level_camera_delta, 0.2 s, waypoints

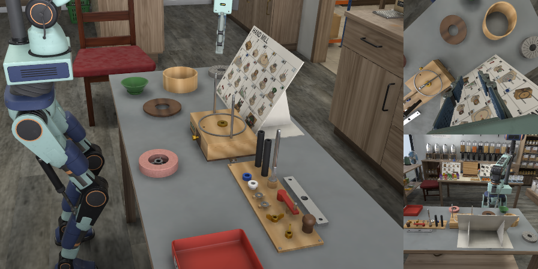R 74 477 1491, -4 100 0, 10 1 99, 44. Base. Camera 1521, 1 49 87, 100 -2 0

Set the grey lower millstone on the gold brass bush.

R501489509500499499500 B500500500
